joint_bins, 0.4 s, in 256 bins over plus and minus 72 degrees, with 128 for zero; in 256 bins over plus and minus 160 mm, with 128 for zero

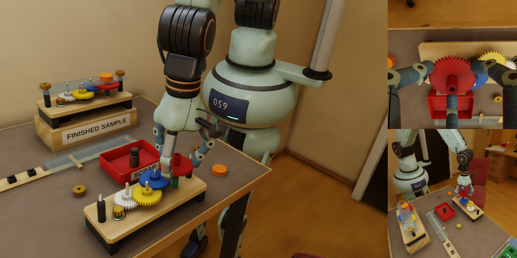R joints -15 38 95 -3 41 57, 507 135 107, -1 -1 -100, 76 -64 0, 59, tips 0 -37 146, 32 19 146, -32 18 146. Torso joints 305. Base. Camera 902 434 452, -73 -49 -48, -60 80 10

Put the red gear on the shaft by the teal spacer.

128 130 128 128 126 128 79 128 128 128 128 128 128 129 129 128 128 128 128 128
